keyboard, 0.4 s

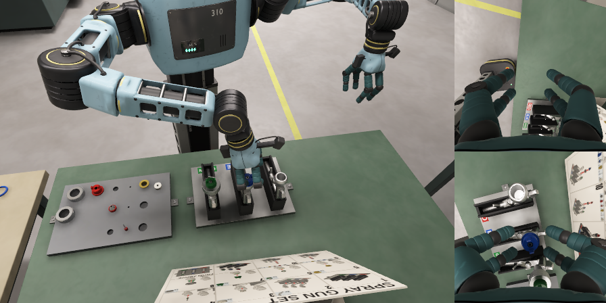R 73 554 385, 29 96 -2, -7 0 -100, 40, tips 19 -28 113, 19 28 113, -19 28 112, -19 -27 112. L 408 500 665, 2 100 -9, 31 -9 -95, 49, tips 19 33 131, 19 -33 131, -19 -33 131, -19 33 131. Base. Camera 715, 1 77 64, 100 -1 0

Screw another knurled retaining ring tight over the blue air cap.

R> a88 r7 s6 i1 e10 j3 x1
